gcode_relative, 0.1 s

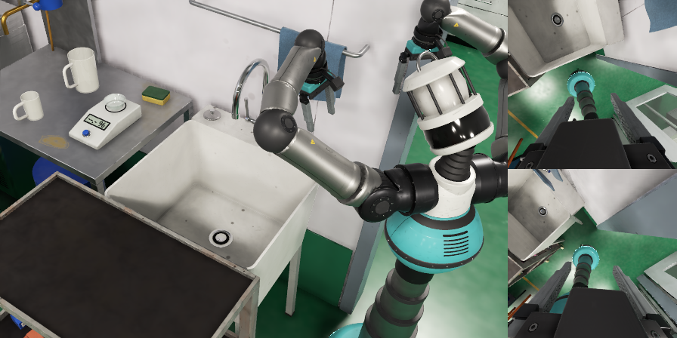R 334 -61 1287, 0 0 -100, 0 -100 0, 80. L 299 207 1247, -1 -25 -97, 48 -85 22, 70. Camera -708 677 2072, 70 -21 -68, -24 -97 4

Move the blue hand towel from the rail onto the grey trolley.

T2 G91 G1 X3.1 Y4.0 Z-5.5 A-3.4 B2.0 C6.3 S67.2
